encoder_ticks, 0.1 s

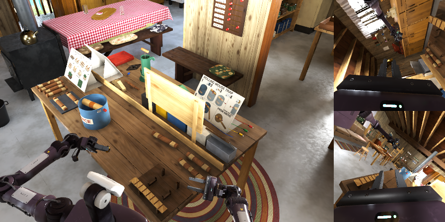R joints 77 84 -96 102 1 72 -153, 452 -219 261, 0 100 -1, 70 0 72, 32. L joints 74 88 -76 107 -1 71 151, 451 222 369, 0 -100 1, 44 -1 -90, 12. Torso joints 745. Base. Camera -307 -351 1339, 74 24 -63, 30 -95 -1
2926,3005,957,3210,2065,2865,306,32,2890,3047,1183,3261,2038,2859,3765,12,745,0,0,2048

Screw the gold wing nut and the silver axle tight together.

2925,3005,957,3209,2066,2867,306,32,2890,3048,1183,3262,2037,2857,3765,0,745,6,43,1989
